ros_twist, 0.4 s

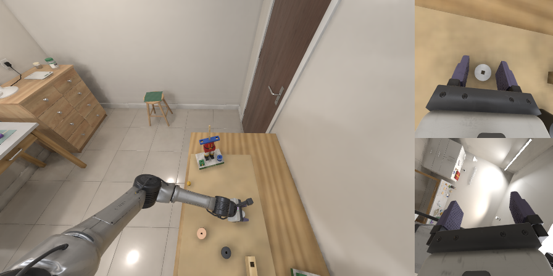R -157 -241 988, -85 49 -20, -41 -35 84, 94. L 441 -71 40, 28 -65 -71, -92 -40 0, 54. Base. Head 25 51. Camera 229 32 832, 57 27 -78, 43 -90 0

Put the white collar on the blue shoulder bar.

right_twist: {linear: {x: 0.000, y: 0.000, z: 0.000}, angular: {x: 0.00, y: 0.00, z: 0.00}}
right_gripper: {position: 0.094}
left_twist: {linear: {x: 0.001, y: -0.001, z: -0.014}, angular: {x: 0.00, y: 0.00, z: 0.00}}
left_gripper: {position: 0.030}
cmd_vel: {linear: {x: 0.000, y: 0.000}, angular: {z: 0.000}}
head: {pan: 0.00, tilt: 0.00}
